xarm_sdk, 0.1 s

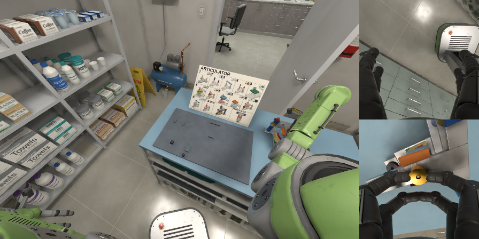R 382 -675 111, -5 -4 -100, 62 -78 0, 18, tips 20 -17 131, 18 17 130, -18 4 131, -18 -5 130. L 202 461 87, 0 0 -100, 0 -100 0, 126, tips 18 74 147, 18 -74 147, -18 -74 147, -18 74 147. Base. Head -10 50. Camera 107 -14 697, 63 -11 -77, -17 -98 0
right.set_servo_cartesian([381.6, -675.3, 111.1, -179.8, 3.8, 38.7])
right.set_gripper_position(123)
right.move_thumb(19.7, -17.4, 130.8)
right.move_index(18.4, 16.9, 130.1)
right.move_middle(-18.4, 4.4, 130.5)
right.move_ring(-18.4, -5.3, 130.2)
left.set_servo_cartesian([201.9, 461.3, 86.6, 180.0, 0.1, 0.0])
left.set_gripper_position(850)
left.move_thumb(18.4, 74.0, 146.6)
left.move_index(18.4, -74.1, 146.5)
left.move_middle(-18.4, -74.1, 146.5)
left.move_ring(-18.4, 74.1, 146.5)
base.move(0.0, 0.0, 0.0)
head.move(-10.0, 50.3)

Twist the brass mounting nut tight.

right.set_servo_cartesian([380.8, -673.7, 111.0, -179.7, 3.8, 31.2])
right.set_gripper_position(23)
right.move_thumb(18.7, 2.8, 118.1)
right.move_index(18.4, -11.7, 111.1)
right.move_middle(-18.4, -22.6, 108.0)
right.move_ring(-18.4, 21.4, 108.7)
left.set_servo_cartesian([202.2, 460.9, 86.7, 179.9, 0.2, 0.0])
base.move(0.1, 0.1, 0.0)
